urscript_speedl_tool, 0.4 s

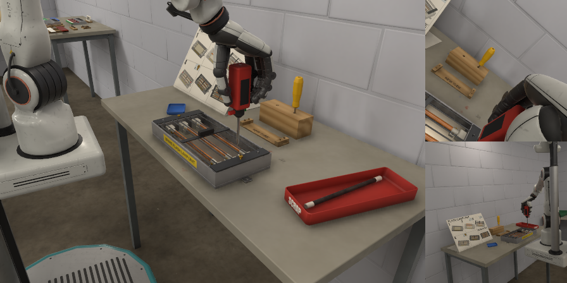R 66 289 803, 3 100 -2, 84 -2 55, 36, tips 22 36 177, 30 93 178, 6 94 178, -18 88 173, -39 91 155. Base. Camera 506, 0 46 89, 100 0 0

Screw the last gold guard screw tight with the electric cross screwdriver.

speedl(in_tool([-0.030, 0.002, 0.004, 0.00, 0.00, 0.00]), a=5)
rq_move(216)
set_thumb([-0.003, 0.002, -0.002])
set_index([0.000, 0.000, 0.000])
set_middle([0.000, 0.000, 0.000])
set_ring([0.000, 0.000, 0.000])
set_little([0.000, 0.000, 0.000])
set_base([0.000, 0.000, 0.000])
